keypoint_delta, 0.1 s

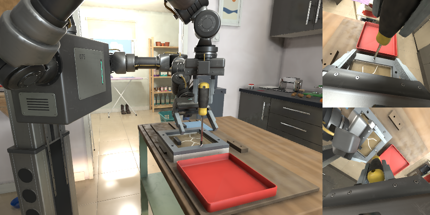R 128 108 563, 1 100 -1, 96 -1 -27, 32. L 124 209 583, 23 62 -75, -96 0 -29, 110. Base. Camera 1216, 0 23 97, 100 0 0

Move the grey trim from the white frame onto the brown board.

R501503499531500497466501507 L500500500 B500500500
